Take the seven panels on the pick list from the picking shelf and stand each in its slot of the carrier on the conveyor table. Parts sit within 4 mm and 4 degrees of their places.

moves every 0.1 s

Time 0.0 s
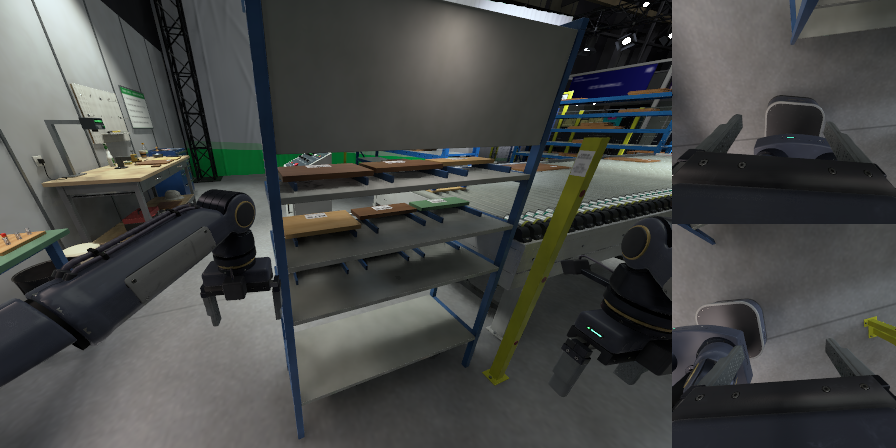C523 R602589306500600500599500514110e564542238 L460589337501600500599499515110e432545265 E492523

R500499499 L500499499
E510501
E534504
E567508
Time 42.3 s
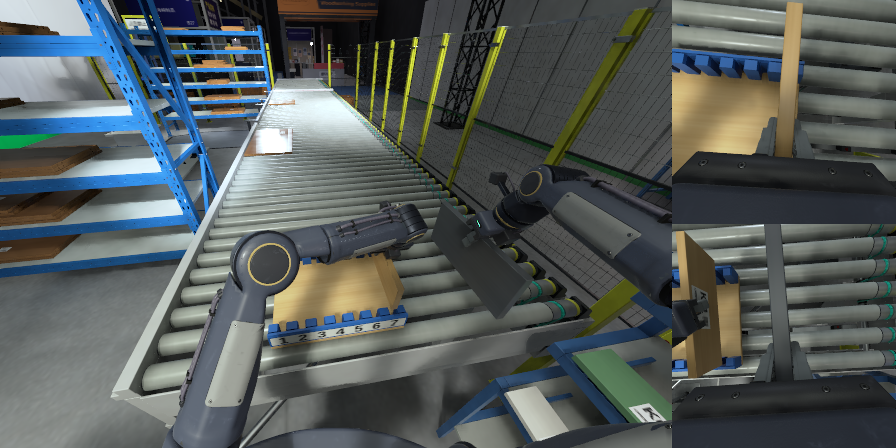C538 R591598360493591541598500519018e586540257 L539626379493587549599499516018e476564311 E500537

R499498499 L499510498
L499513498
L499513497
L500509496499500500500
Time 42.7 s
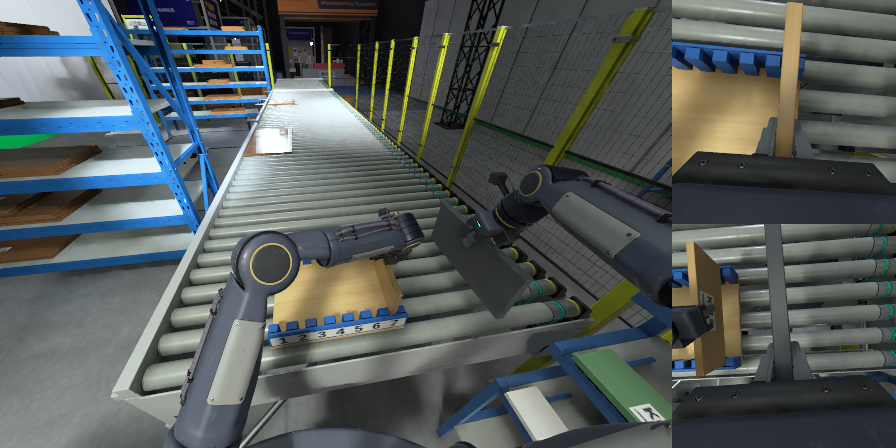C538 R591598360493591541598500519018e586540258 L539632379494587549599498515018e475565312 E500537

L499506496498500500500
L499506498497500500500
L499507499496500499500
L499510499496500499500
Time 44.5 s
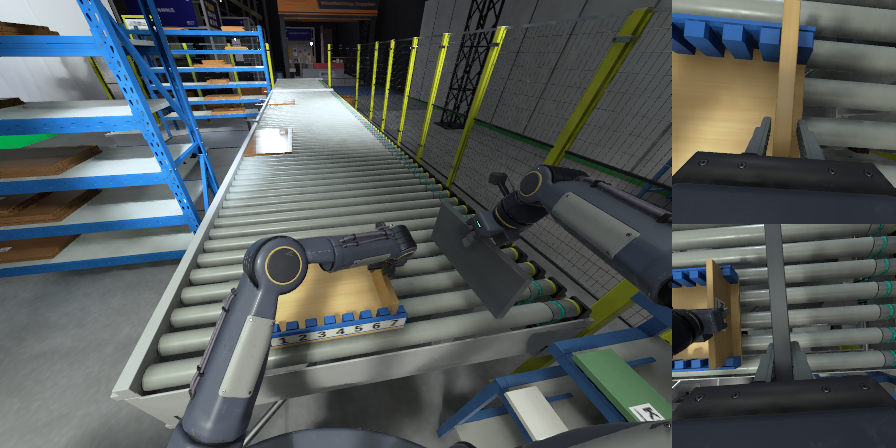C538 R591598360492591541598500519018e586540258 L539646380495591542599499515034e477571317 E500537

L498497498
L498494498
L499488498e497499501
L499479498
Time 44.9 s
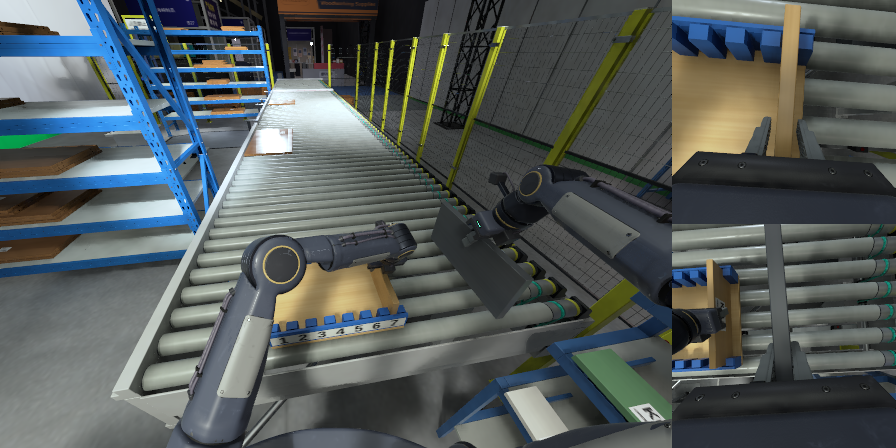C538 R591598360493591541598500519018e586540258 L539644379495591542599499515034e477571317 E500537

L498470499
R495497499 L497460499
R491495500 L493454499
R483493501501500500500 L483454498
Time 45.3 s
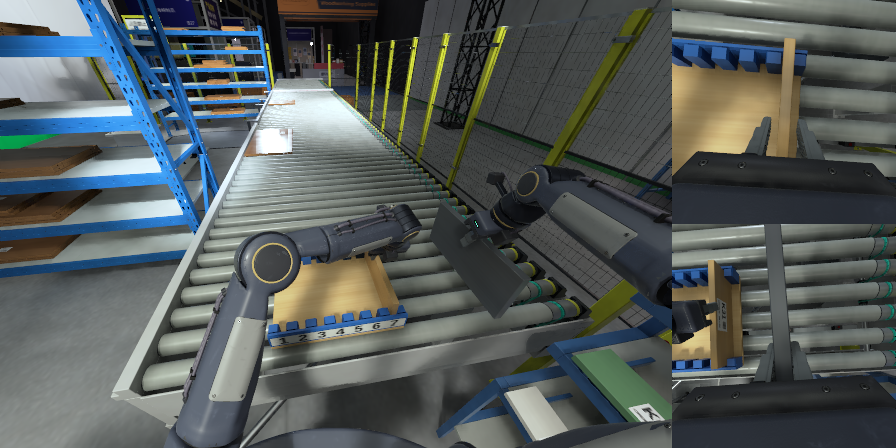C538 R589598361493591541598500519018e586540258 L538628380495590542599499515034e475566314 E500537

R477491503 L473457497
R471490505501500500500 L464461495
R469491506501500501500 L460468492e466483489
R468492506502500501500 L456472491
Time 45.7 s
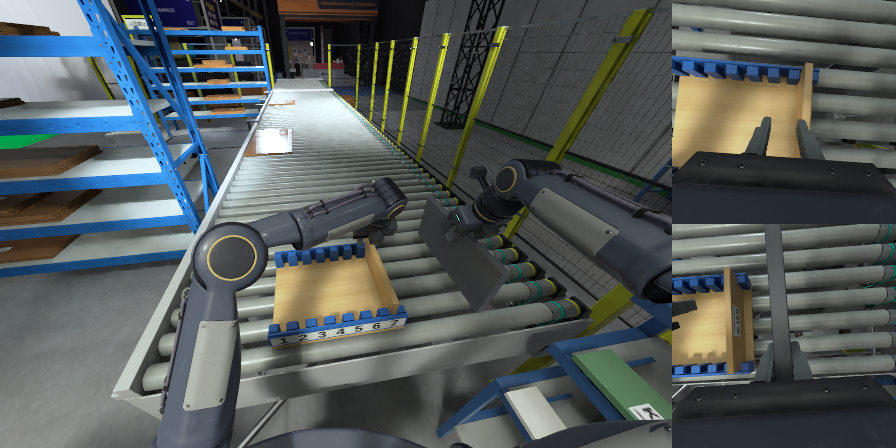C537 R579595363492590542598500518018e586540259 L524612378495590542599498515034e463557308 E500537

R466492506502500501500 L453475491
R465493505 L451478490
R465494505502500500500 L449481490499499500500
R467494506 L448485491
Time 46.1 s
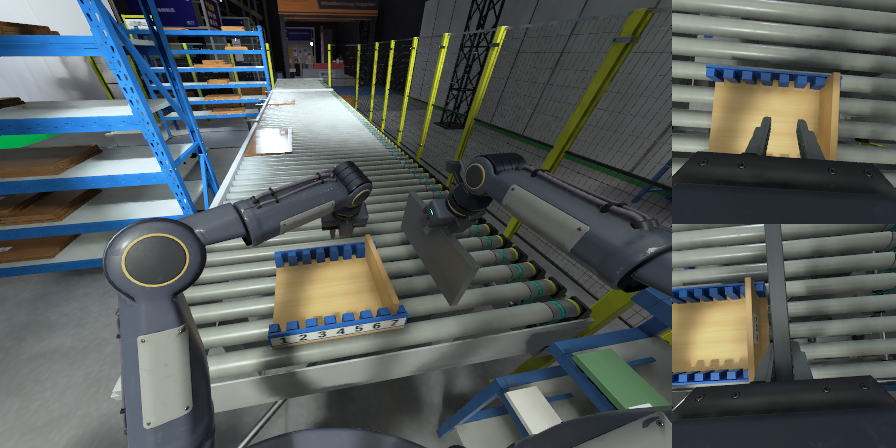C538 R565592366492589544598500518018e586541263 L504602374495591542599498515034e447550300 E500537

R466496506501500501500 L447487491
R467498506501501501500 L449491491e467492476
R468500505 L449495491
R468503505502500500500 L448498491
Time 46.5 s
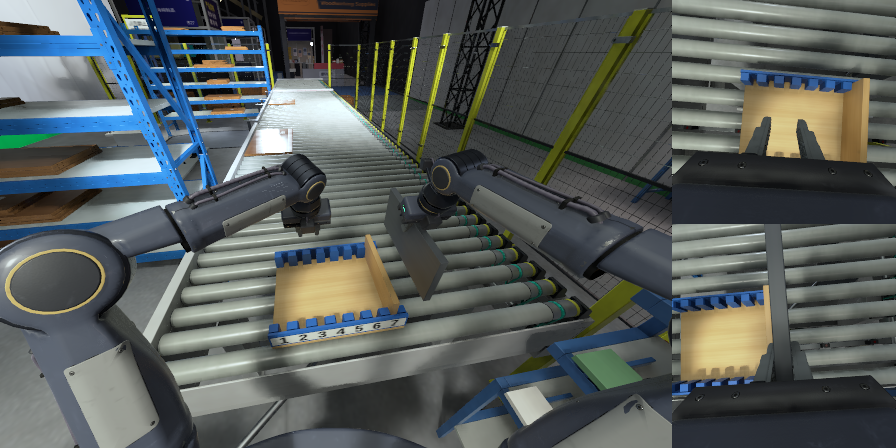C538 R551592369492589545599500517018e585541269 L482599371495591542599498515034e433546288 E500537

R468506506 L447500490
R469510506 L447502489
R471513506501500501500 L448503490
R473516505 L449504490
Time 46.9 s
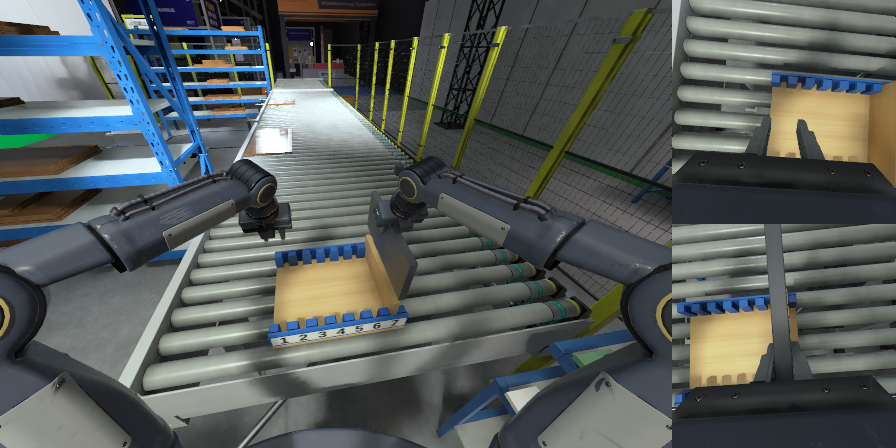C537 R538597373492588547599501516018e582543277 L460600367495591542599498515034e425543274 E500537

R476519503501500500500 L449504489
R478523502501500500500 L448504488500499500500
R482524502501500500500e495506517 L449504488
R486524502 L454505489
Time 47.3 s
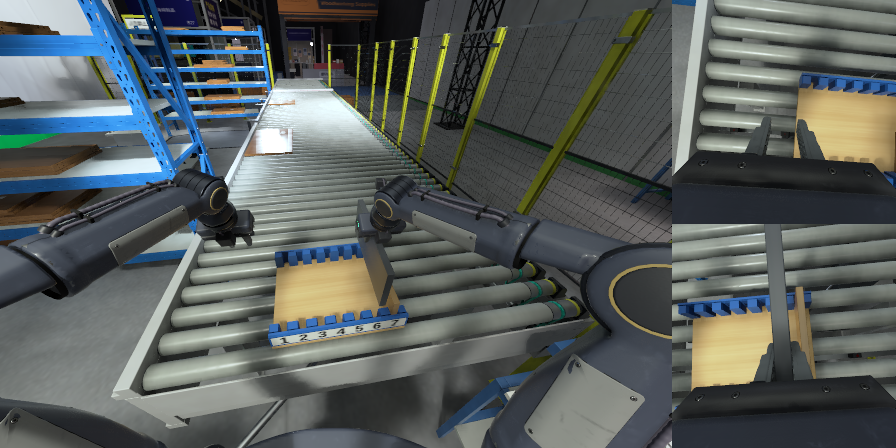C537 R528607374492587548599500516018e580544284 L438602362495591542599498516034e423541262 E500537

R492521501 L461505490
R496515500 L472503492
R499509499 L481500494
L491499497
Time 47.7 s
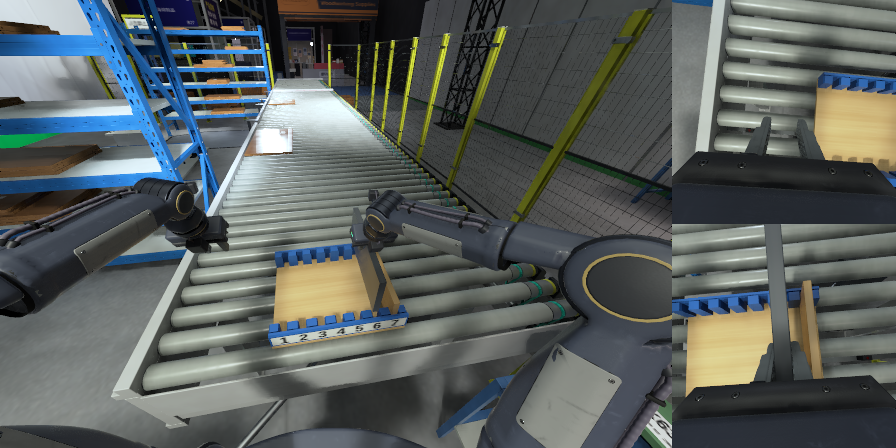C537 R526615375492587548599500516018e579545287 L425603359495591542599498516034e423540257 E500537

R501499498
hold
hold
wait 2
R502497499
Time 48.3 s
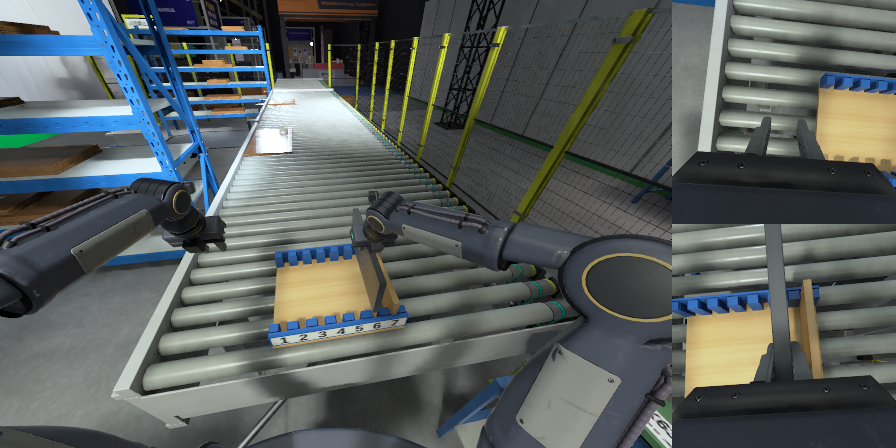C537 R526615375492587548599500516018e579545287 L424603359495591542599498516034e423540257 E500537

hold
hold
hold
R502502500501500500500
R503507500
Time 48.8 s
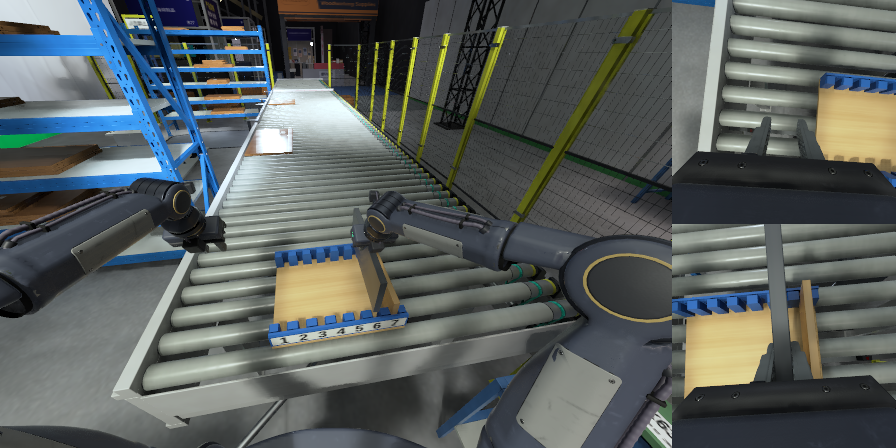C537 R526616375492587549599500516018e579546287 L424603359495591542599498516034e423540257 E500537

R504512500
R503514499
R501512497
R501509495500500499500
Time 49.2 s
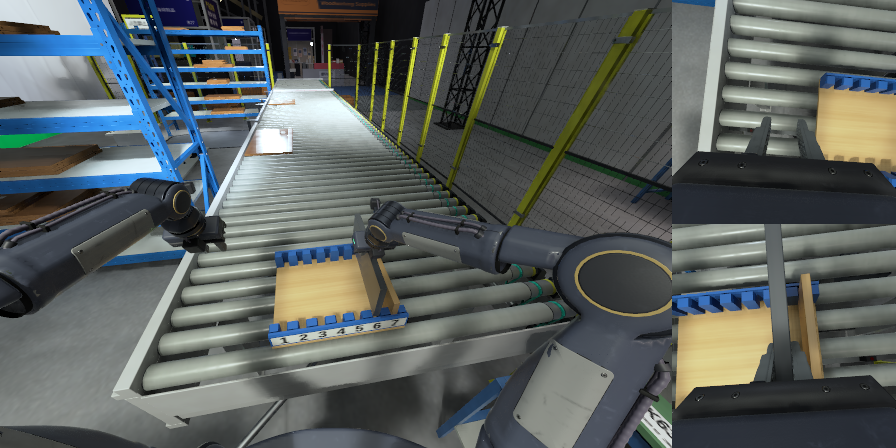C538 R527622376491587549599501516018e579546288 L424603359495591542599498516034e423540257 E500537

R500506496498500499500
R500506498497500499500
R500507501497500499500
R501509501497500499500
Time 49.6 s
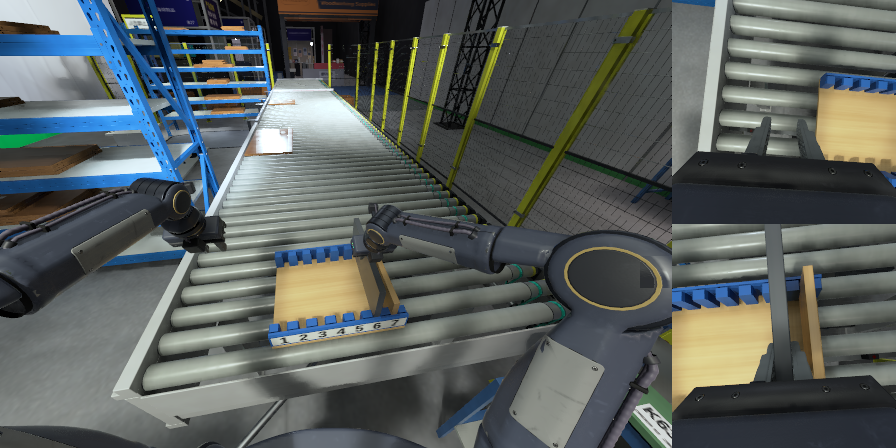C538 R527625375492588546599500516018e578547290 L424603359495591542599498516034e423540257 E500537

R501512502497500499500
R501515502497500499500
R501516501
R501515500
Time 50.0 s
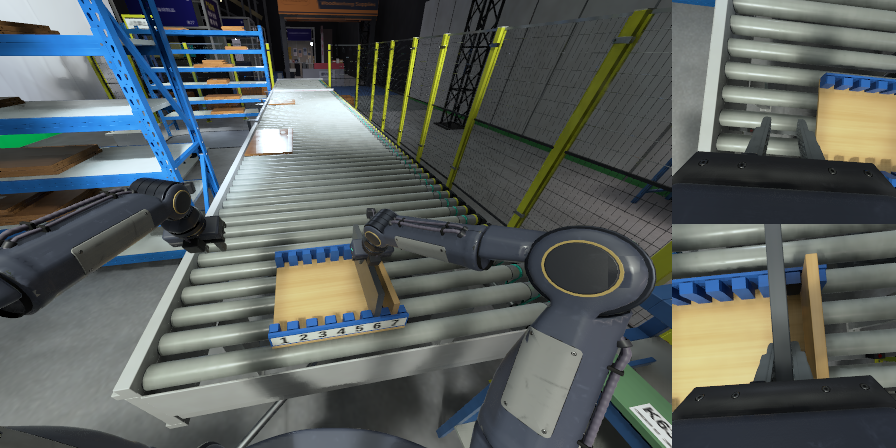C538 R527632377493590542599500516018e577550295 L424603359495591542599498516034e423540257 E500537

R501511499
R502507498
hold
R502503498
hold
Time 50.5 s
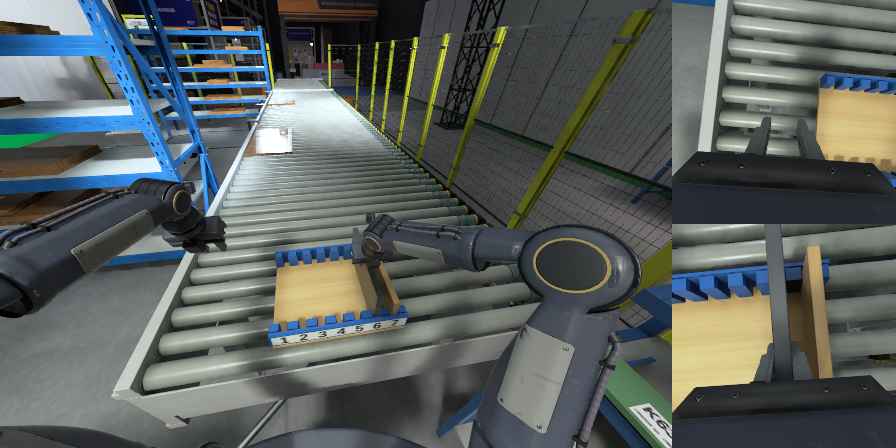C537 R527635377493590542599500516018e577550297 L424603359495591542599498516034e423540257 E500537

hold
R502504499500500500516
hold
hold
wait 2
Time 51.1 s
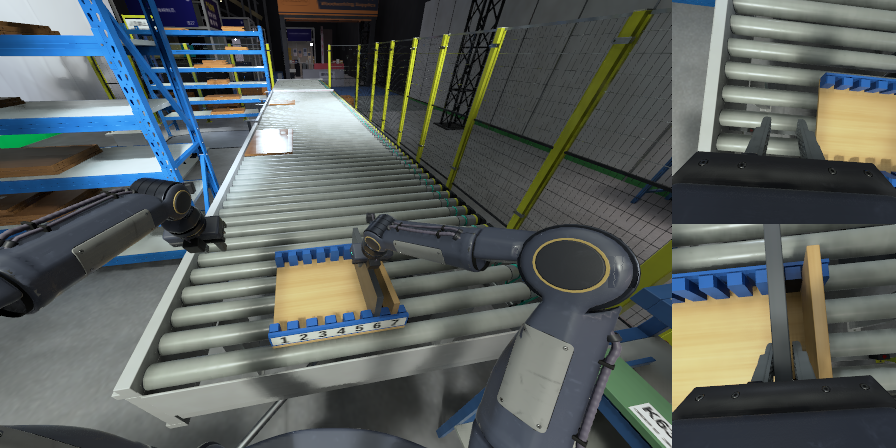C537 R527636377493591542599500516029e577551297 L424603360495591542599498516034e423540257 E500537

L501499499
R500497498
R499492498
R499484499
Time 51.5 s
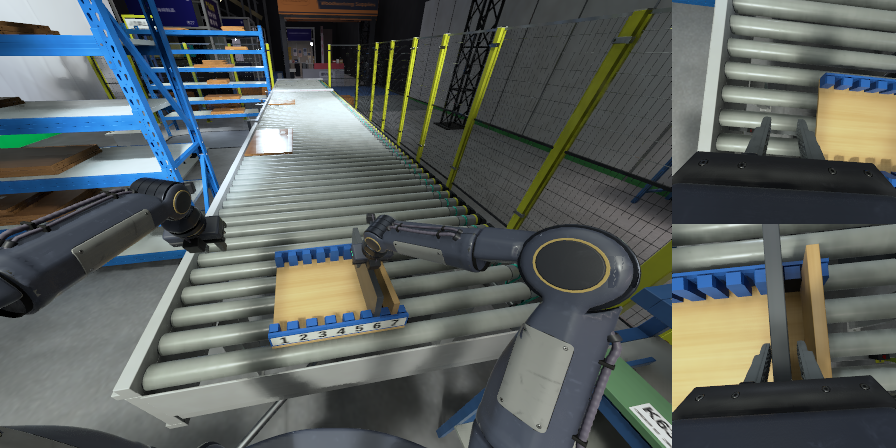C537 R527635377493591542599500516034e577550296 L424603359495591542599498516034e423540257 E500537

R500475499
R501467498
R502461497
R508458495
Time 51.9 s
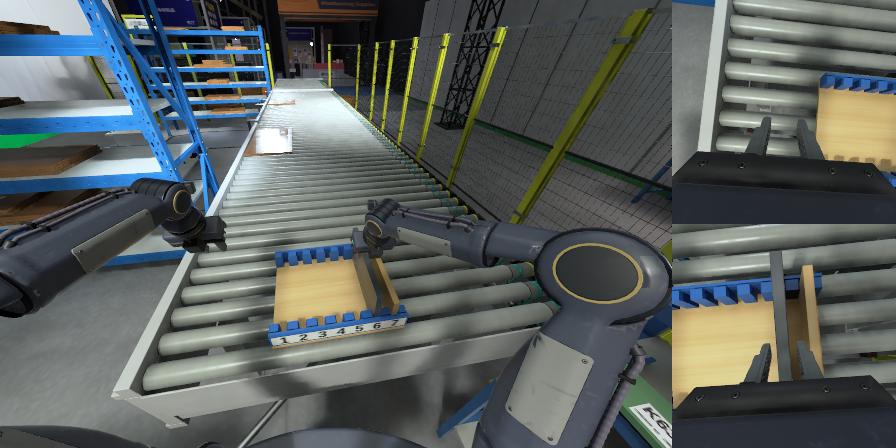C537 R527622376493590542599500516034e578548292 L424603359495591542599498516034e423540257 E500537

R518457491e511492479
R528463487e515492474
R536471483
R541480480500499500500
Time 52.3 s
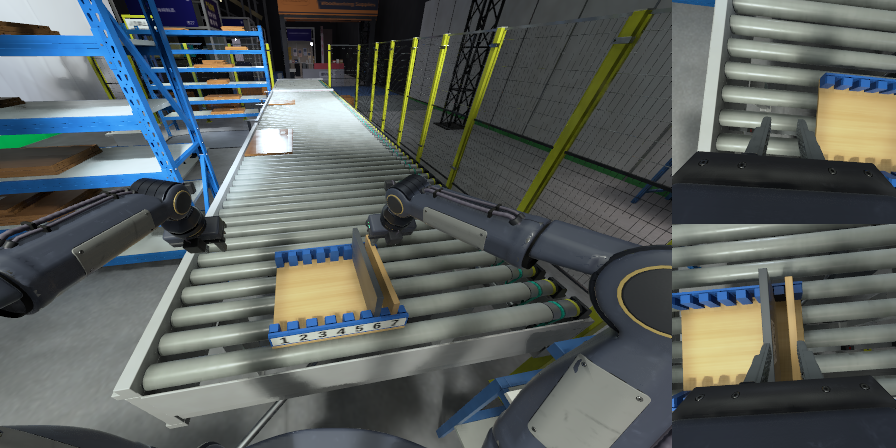C537 R538607372493590542599500516034e583544280 L424603359495591542599498516034e423540257 E500537

R545488478
R543494478
R538498479
R530500483
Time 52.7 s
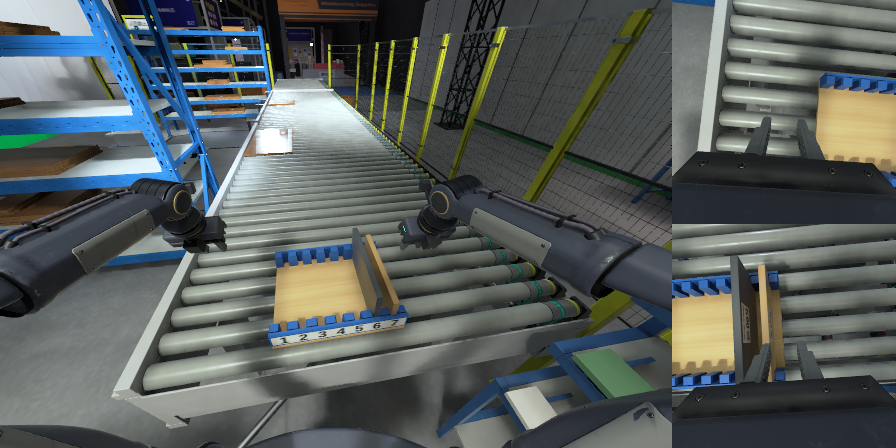C537 R556604363492590542598500517034e586541264 L424603360495591542599498516034e423540257 E500537

R520501489
R511501494
hold
hold
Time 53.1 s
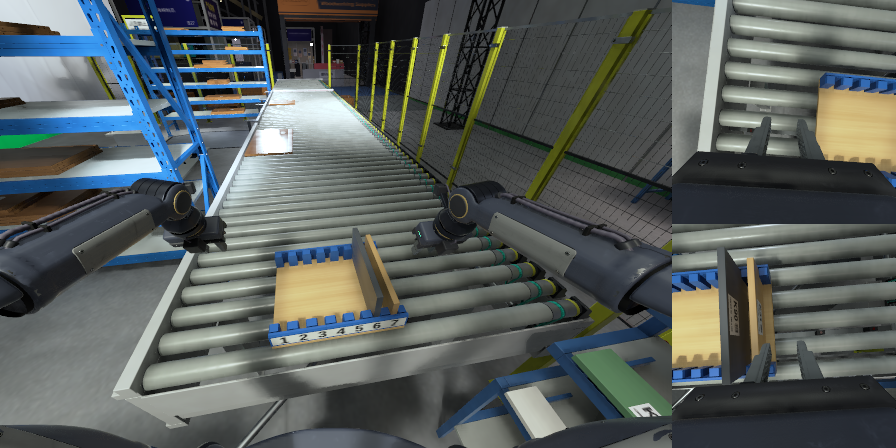C537 R561604360492590542598500517034e586540260 L424603360495591542599498516034e423540257 E500537

hold
B499500498
B496498492
B492496484
B487494474
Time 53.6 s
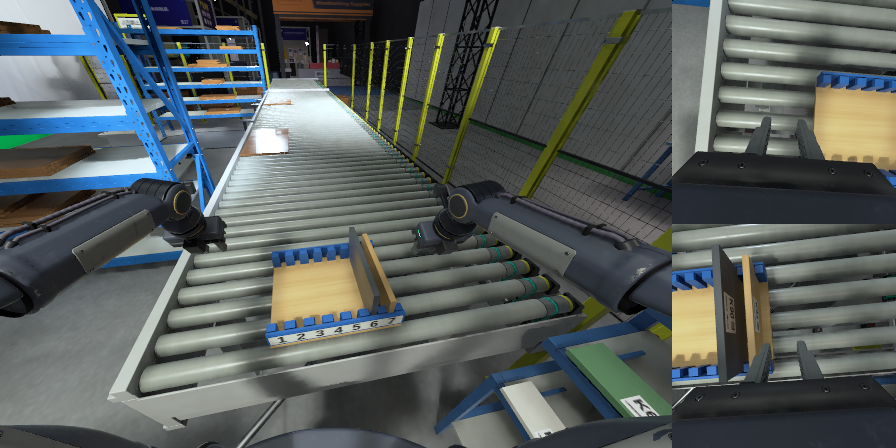C538 R561604360493591542599500517034e586540260 L424604359495591541599498516034e423540257 E500537

R502499498500499500500 B482493465
B478491457
R501499498500500500500 B475490450
B471488441
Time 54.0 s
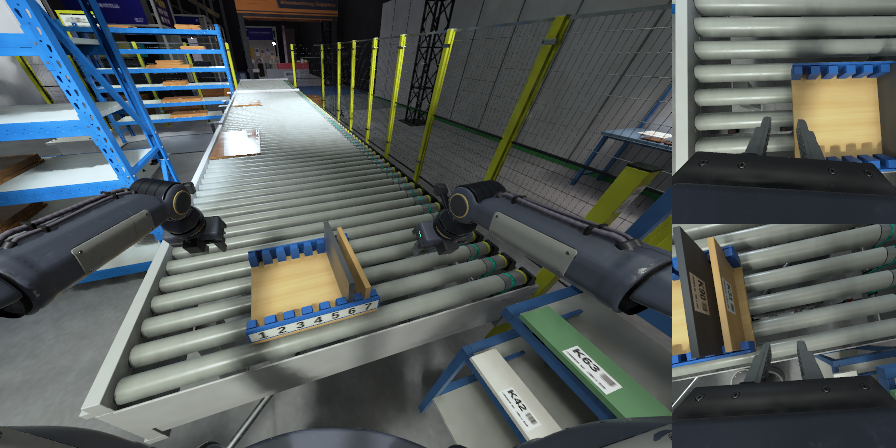C538 R562604360492591542598500518034e586540259 L424604359495591541599498516034e423540257 E500537

B468488437
B465487431
B461486425
B460485423
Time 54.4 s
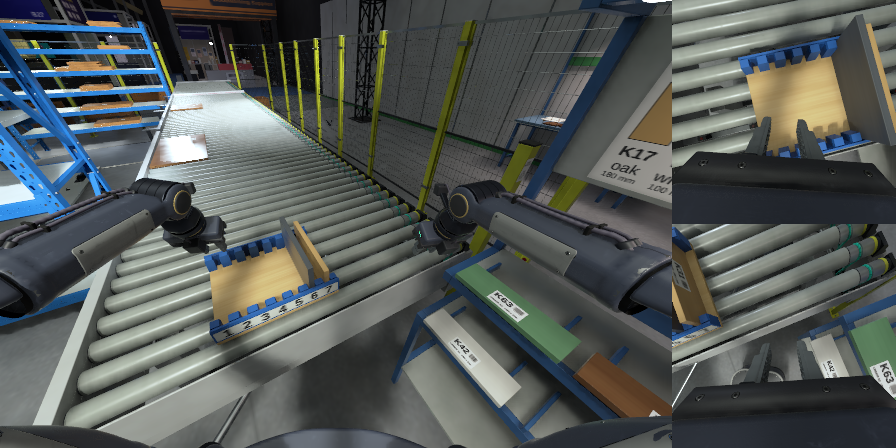C537 R561604360492591542598500518034e586540260 L424603359495591542599498516034e423540257 E500537

B459484419
B458484416
B457484415
B456484415
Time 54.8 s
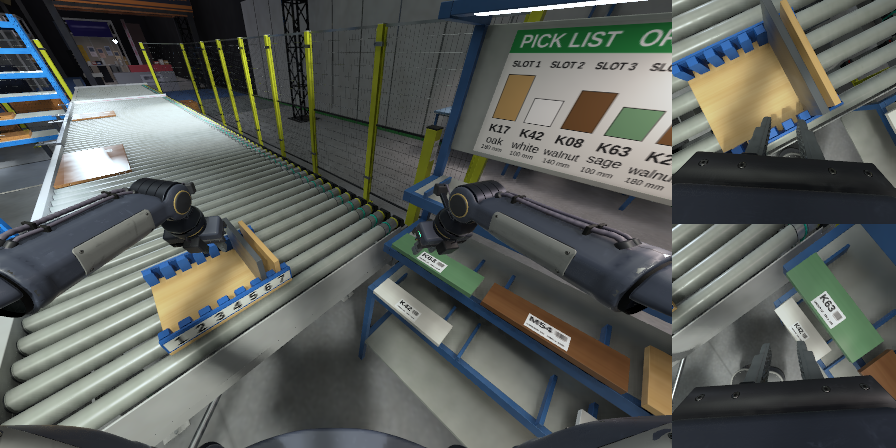C538 R561604360492591541598500518034e586540260 L424604359495591541599498516034e423540257 E500537

B458485419
B460486422
B462486424
B464486428
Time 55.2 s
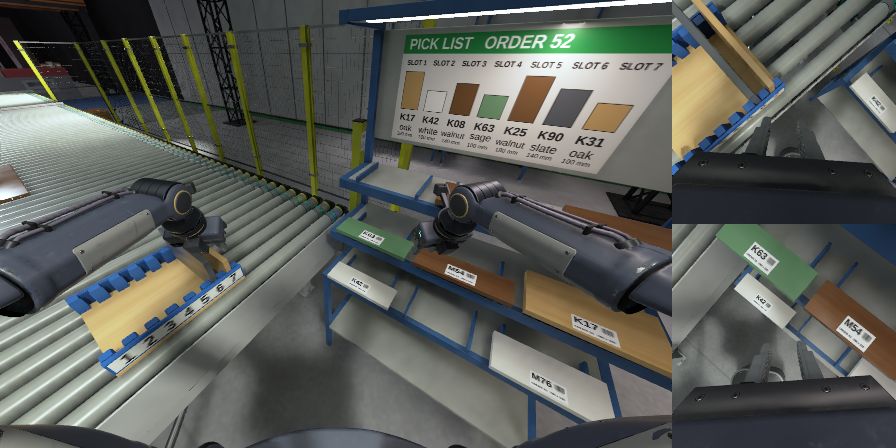C537 R561604360492591542598500518034e586540260 L424603360495591541599498516034e423540257 E500537

B466487433
B470488441
B472489445
B476490452
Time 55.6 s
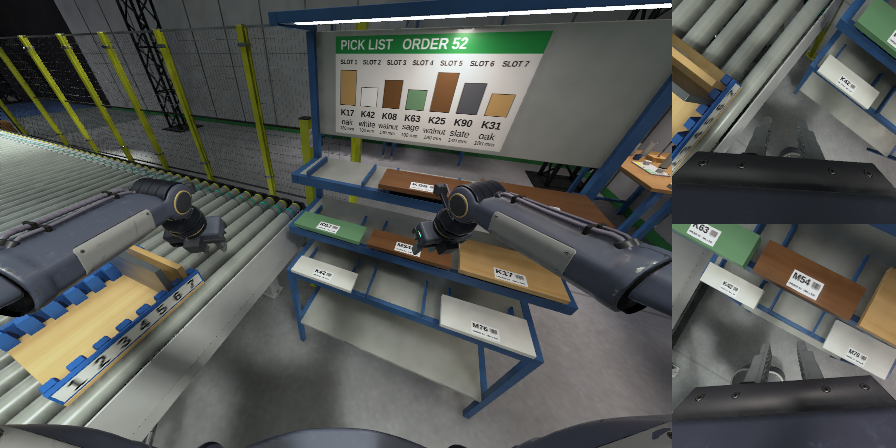C537 R561604360492591542598500518034e586540260 L424603360495591541599498516034e423540257 E500537

B481492461
B484494469
B489496478
B494497488
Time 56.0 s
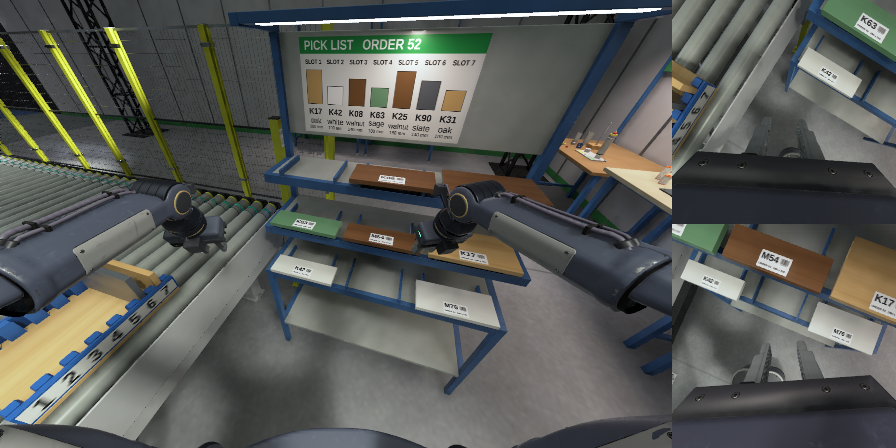C537 R561604360492591542598500518034e586540261 L424603360495591542599499516034e423540258 E500537

hold
hold
hold
hold
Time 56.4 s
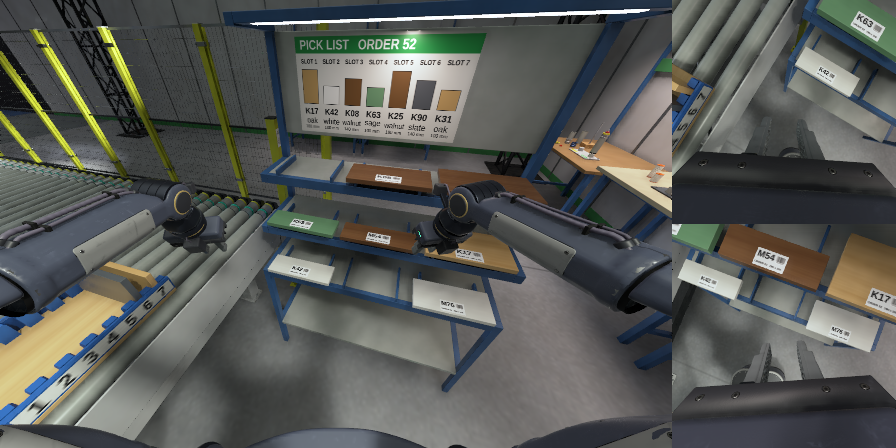C537 R561604360492591542598500518034e586540260 L424604360495591541599498516034e423540257 E500537

hold
R504502500501498499500 L502503500500499499500
R508505503502496499500 L503508502501497497500
R515510507503494498500 L505515505501495493500
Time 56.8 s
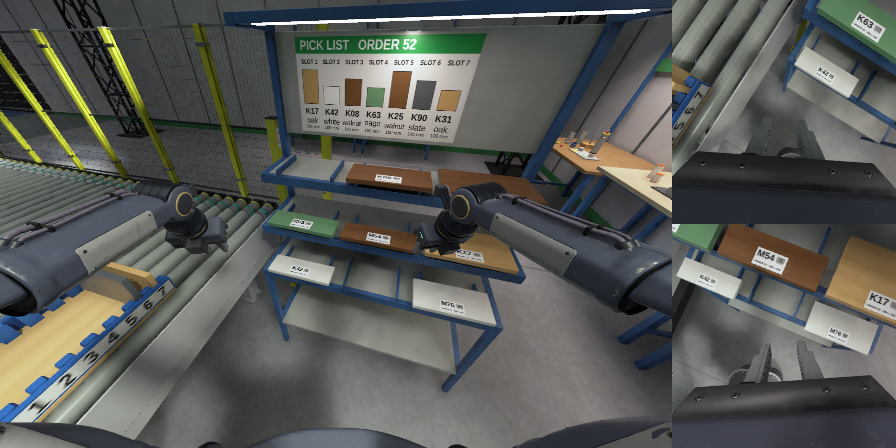C537 R563605361492590543598499521034e586540260 L425605360496591542598496518034e423540258 E500537

R521515510505491496500 L507521506502493490500
R526520513506488494500 L509528509503491488500
R528521514507486494500 L510531511503490487500
R529520515508486494500 L511532513504490487500
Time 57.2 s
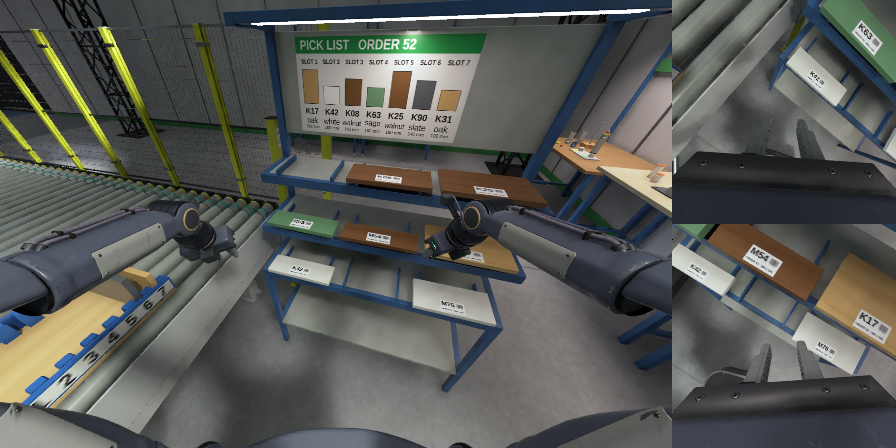C537 R573613367491587548593490536034e588541263 L428616364505589545593479530034e421542263 E500537

R530520514509486493500 L512533514505490487500
R528519512509487493500 L512533513506490487500
R526519511509488494500 L510533513506489487500
R524517511510489494500 L510533513506489487500
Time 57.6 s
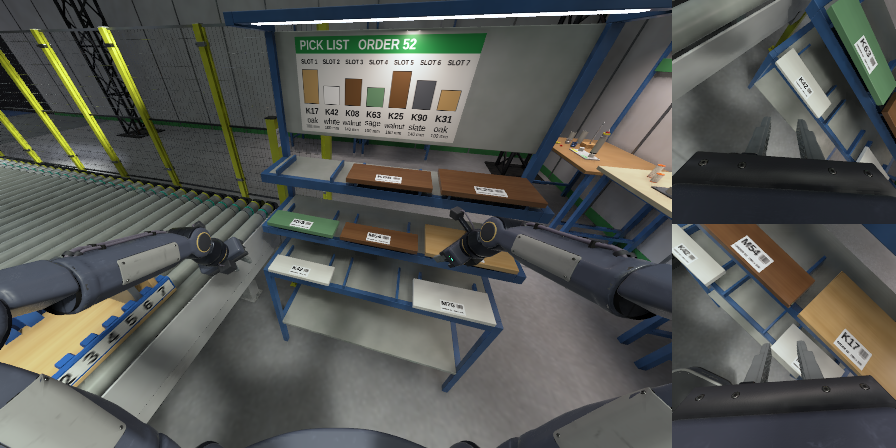C537 R585622373488581557583476551034e593544266 L433631371514583553582460541034e417545271 E500537

R522515510510489494500 L510531513507490488500
R521514507511490493500 L510530512508490488500
R520514504512491492500 L510529511508490488500
R519514501512492490500 L509529511509490489500
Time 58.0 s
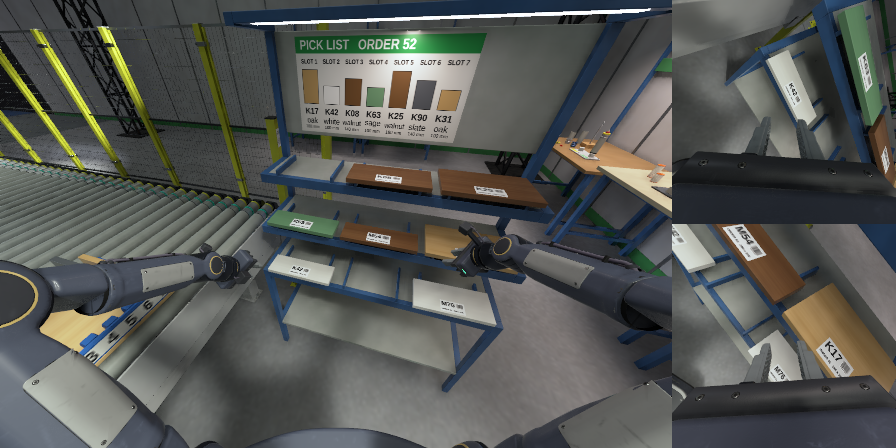C537 R594629376487573567571460558034e600548268 L438645377520574564566441547034e414550280 E500537

R517512500512493488500 L510527512509490489500
R514512499512494487500 L509526511509490489500
R513511498512495487500 L508527510510490490500
R511509497512495488500 L507527511510490491500
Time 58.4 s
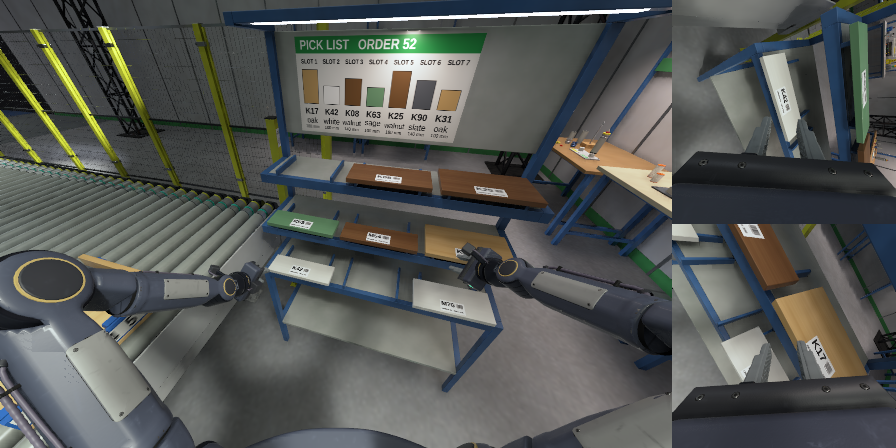C537 R601634376492562578556438554034e608554265 L441657382520561576548426547034e410559292 E500537

R511508496513495488500 L508527512511490491500
R511507497513495488500 L508527511511490491500
R509507497513495488500 L509527510511491491500
R508508497513495488500 L508527512512490491500e496547532
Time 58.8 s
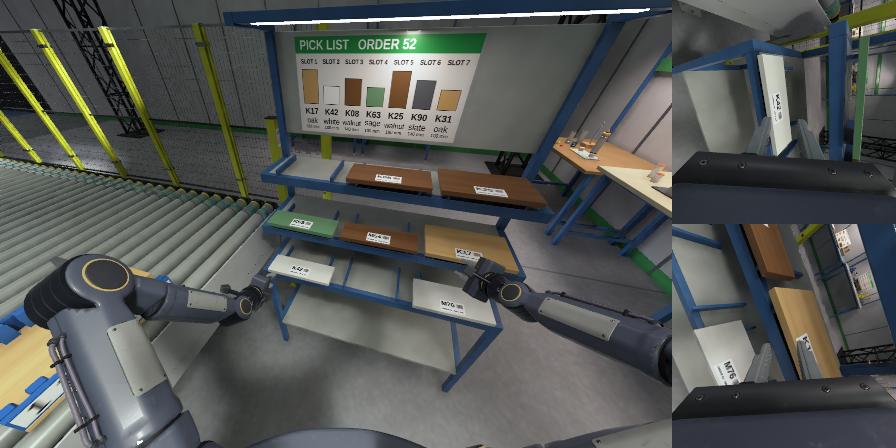C537 R605638375496547588540420545034e619565261 L445669387515546587531414540034e406576305 E500537

R508507497514495488500 L507527513512490492500
R509507498514495489500 L508529513513490493500
R509506498514495489500 L507529513513490493500
R508506498514494490500 L507529513513489493500
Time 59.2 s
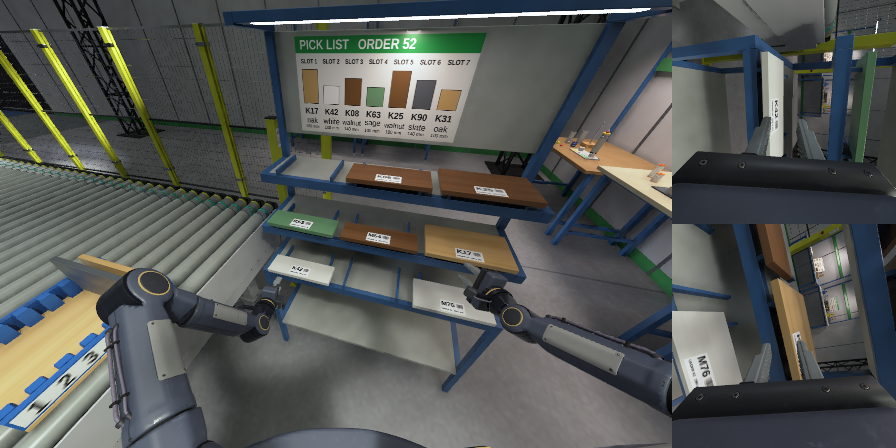C537 R609641375496529596522407529034e630581256 L448681393506528596515405527034e406599318 E500537

R507505498514494490500 L507528514513489493500
R507506499514495491500 L508528514513490494500
R506505501514495492500 L508527515513491495500
R505504503512495493500 L507524515512491496500
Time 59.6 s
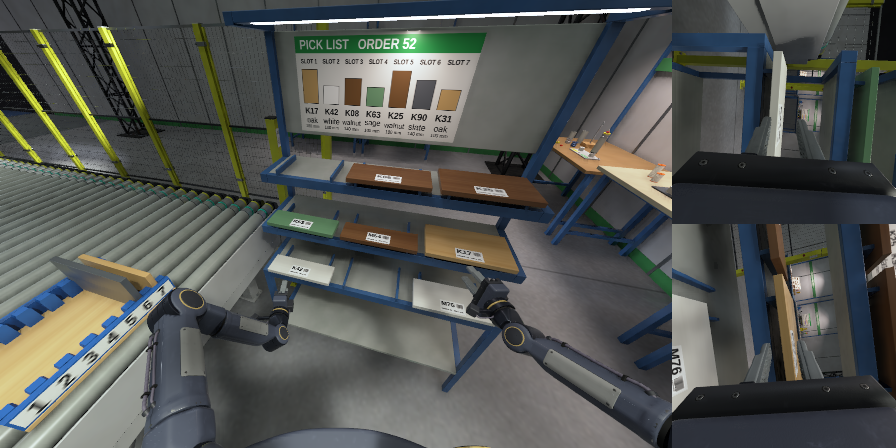C537 R612644375490510599507401511034e638604249 L451694400493510599504401510034e412624324 E500537

R505503504509496494500 L507520515510492497500
R504501506506497496500e502532499 L505512513507495498500
R503501507504499497500e500522503 L503506510504498499500
R501499504 L502502505
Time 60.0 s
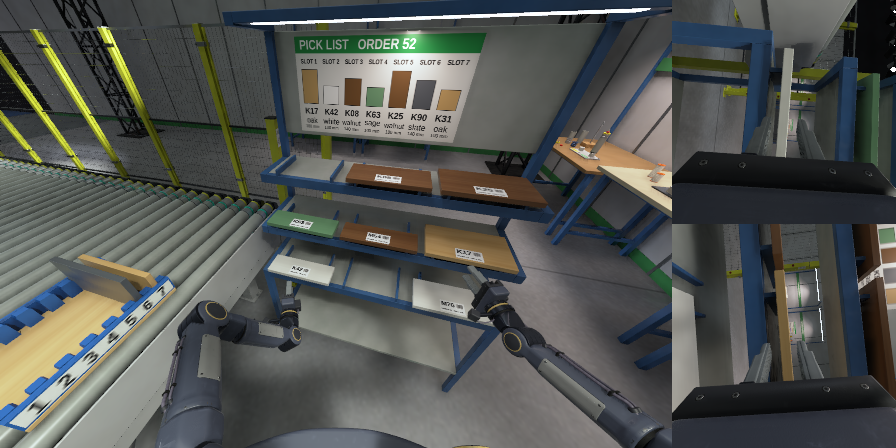C537 R614645378487501599500400501034e639619247 L454700405485499599500400499034e420638326 E500537

hold
hold
hold
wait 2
L498499500
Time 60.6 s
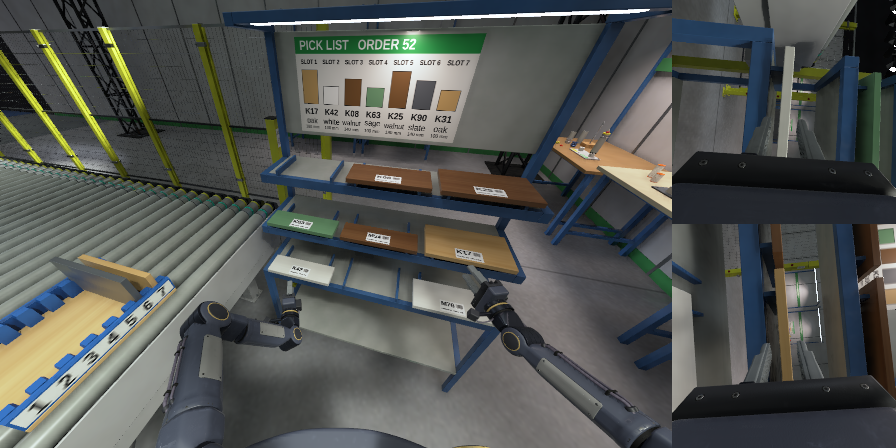C537 R614645378487501599500400501034e639620247 L454700406485499599500400499034e421638326 E500537

hold
L499499500
hold
hold
R501499504 L501499504
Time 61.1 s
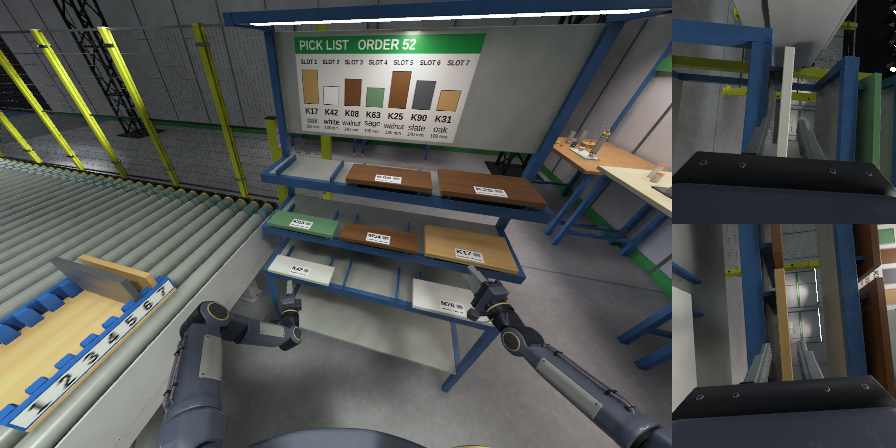C537 R615645378487501599500400501034e639620247 L454700406485499599500400499034e421638326 E500537

R502498510500499500500 L503499509
R505499518 L505498517
R507498524 L507498524
R508499527 L508498526
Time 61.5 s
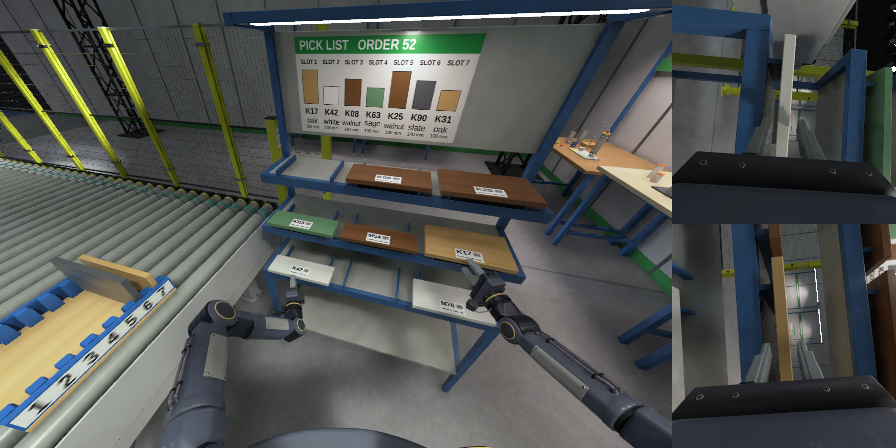C537 R617645387486501599500400501034e639621254 L456700415485499599500400499034e424639327 E500537

R507498524 L507499522500499500500
R506498521 L506499519
R506498519501500500466e497501520 L505499518500500499466
R504499514 L503499513
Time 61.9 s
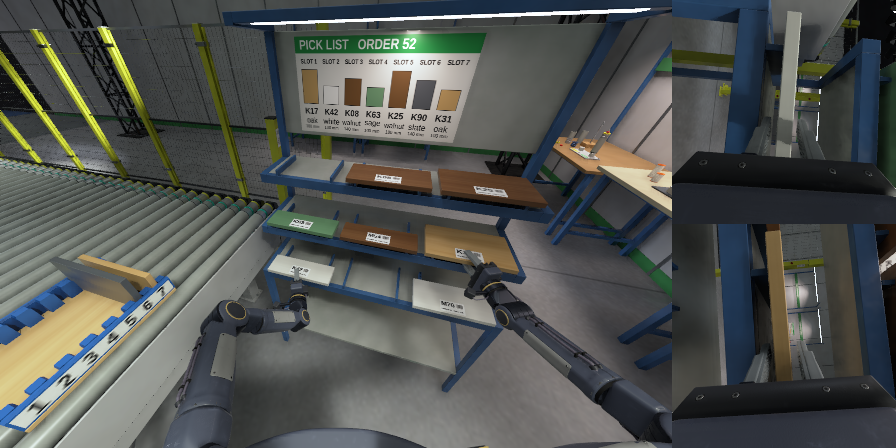C538 R620645396485500599500400500034e638620263 L459700423484499599500400499034e431641329 E500537

R502499509 L502499508500500500500
L501499503
R499498500
L499499500
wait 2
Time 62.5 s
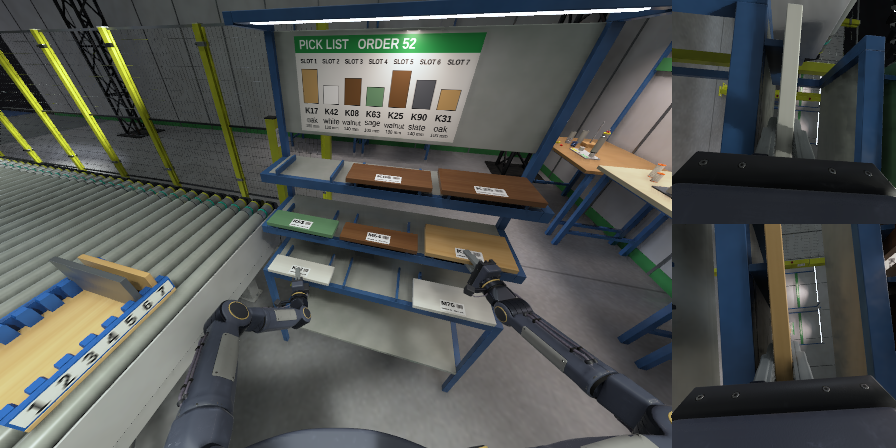C538 R620645398486500599500400500018e638620266 L459700425484499599500400499018e432642329 E500537

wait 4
R498497499
hold
hold
hold
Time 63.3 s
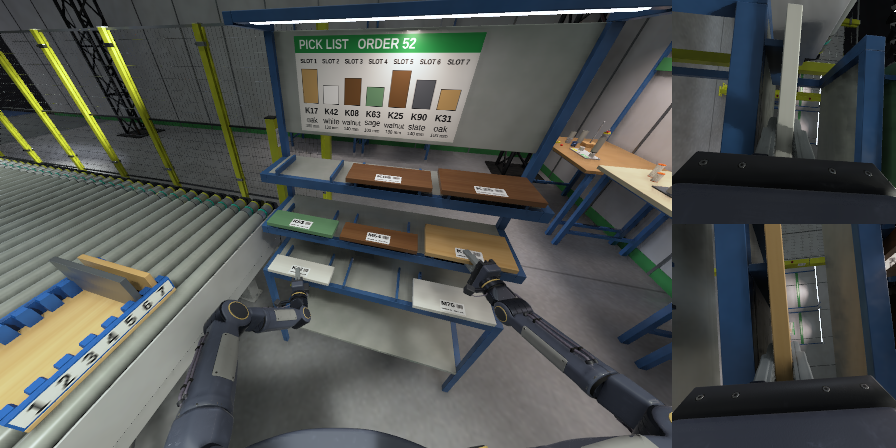C538 R620645398486500599500400501018e638620266 L459700425484499599500400499018e432642329 E500537

R498494499 L499496499
R498491498 L499493497
R496485493501500500500 L498487493
R495480486 L495482487
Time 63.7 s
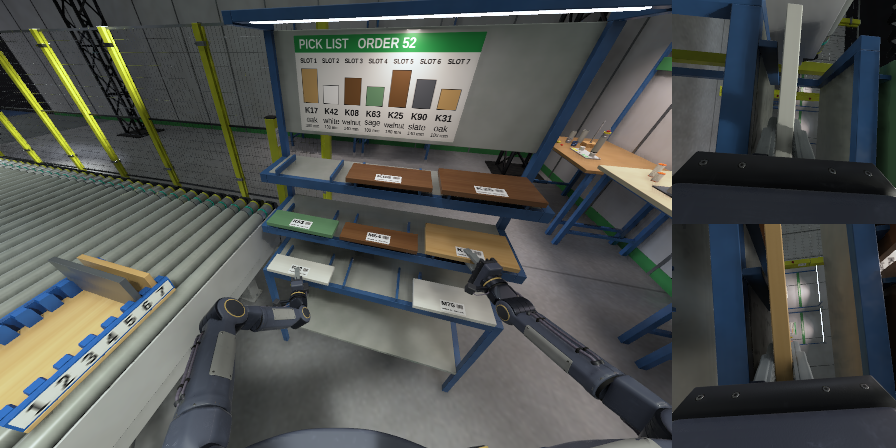C538 R619641396486502599501400502018e638618264 L459697423484499599500400499018e430639329 E500537

R493477480501500500500 L492478479499502501500
R492479479500501501500 L489476474497503502500
R492480486497502502500 L487472477493506503500
R493482494494502503500 L487469482490509505500
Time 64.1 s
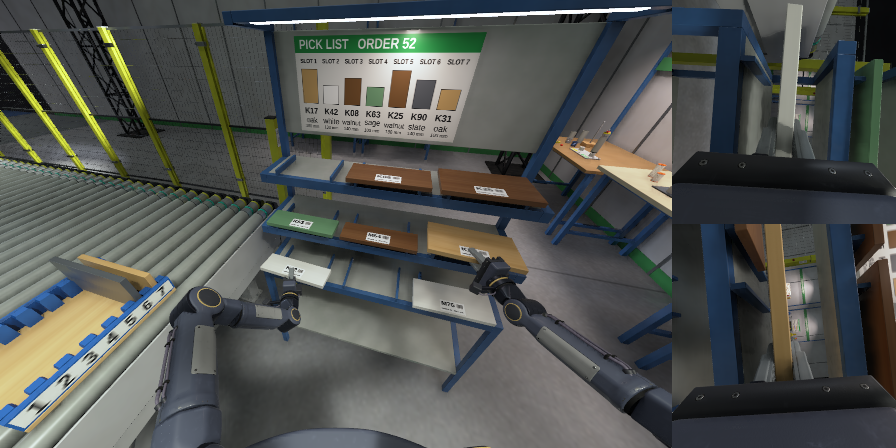C538 R617634390488507599504400507018e638610257 L455686414492507599504400508018e419625327 E500537

R492482500491503504500 L488468485489511506500
R492481501489504506500 L488469485489510507500
R491477501488505507500 L488468485489510508500
R492477500487505508500 L487469485489511508500
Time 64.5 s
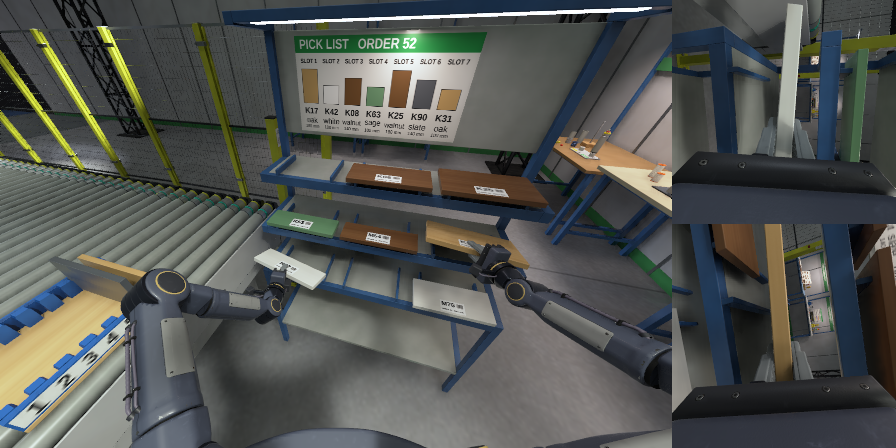C538 R614627390493525597516405526018e631583262 L451674407505525597518404523018e410601320 E500537

R492476500486505508500 L487468485489511508500
R491477500487505508500 L487468486489510509500
R489476501488505509500 L488467486490510510500
R487477500487506510500 L489467487490510510500
